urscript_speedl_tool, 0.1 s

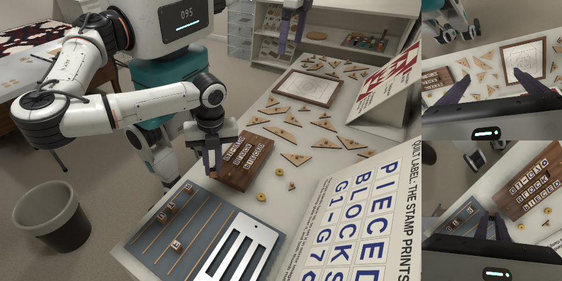R -15 520 448, 0 100 0, 99 0 11, 18. L 286 349 904, 0 100 0, 63 0 77, 128. Base. Camera 1387, -3 67 74, 100 4 0

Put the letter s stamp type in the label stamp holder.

speedl(in_tool([0.148, 0.147, -0.003, 0.01, -0.01, 0.55]), a=5) # right
rq_move(235) # right
speedl(in_tool([0.000, 0.000, 0.000, 0.00, 0.00, 0.00]), a=5) # left
rq_move(0) # left
set_base([0.000, 0.000, 0.00])
